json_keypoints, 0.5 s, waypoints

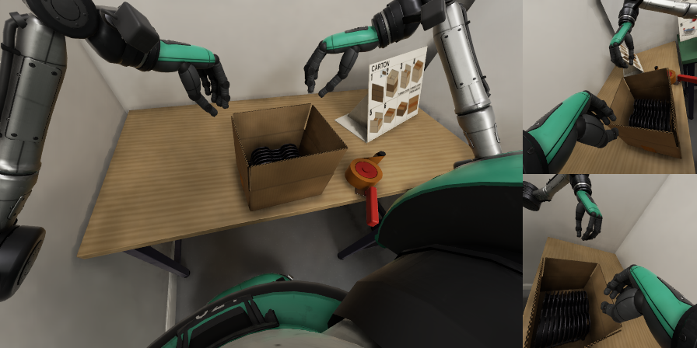R 441 -320 1116, 3 26 -97, 66 72 21, 12, tips 15 33 124, 21 60 125, 4 60 125, -12 61 122, -27 63 109. L 451 -81 1115, -3 -26 -97, -48 85 -21, 12, tips 15 -33 125, 21 -60 126, 4 -60 125, -13 -61 122, -27 -63 110. Base. Camera 112 -28 1326, 54 -26 -80, -39 -92 4
{"right": {"points": [437.0, -350.9, 1231.9, 430.0, -331.5, 1112.6, 451.5, -308.4, 1119.5], "thumb": [15.2, 33.1, 124.3], "index": [20.7, 60.3, 125.1], "middle": [4.1, 60.4, 124.9], "ring": [-12.1, 61.3, 121.7], "little": [-27.2, 62.7, 109.4]}, "left": {"points": [453.8, -50.2, 1231.5, 443.1, -67.2, 1112.1, 458.4, -94.5, 1118.9], "thumb": [14.6, -32.9, 124.8], "index": [21.2, -59.9, 125.8], "middle": [3.9, -60.0, 124.9], "ring": [-12.7, -61.0, 121.8], "little": [-27.3, -62.8, 109.5]}, "base": [0.0, 0.0, 0.000]}

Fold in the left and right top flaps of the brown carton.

{"right": {"points": [392.6, -435.0, 1173.2, 385.6, -415.8, 1053.8, 406.9, -392.6, 1060.7], "thumb": [15.5, 33.5, 124.5], "middle": [4.1, 59.6, 124.8], "ring": [-12.1, 61.2, 121.7], "little": [-27.1, 62.7, 109.4]}, "left": {"points": [438.8, -43.0, 1157.0, 427.4, -60.9, 1037.8, 442.7, -88.1, 1044.7], "thumb": [14.7, -32.4, 124.2], "index": [21.4, -59.7, 125.3], "middle": [3.9, -60.2, 125.0], "ring": [-12.7, -61.1, 121.8], "little": [-27.2, -63.0, 109.5]}, "base": [-0.2, -0.4, 0.000]}
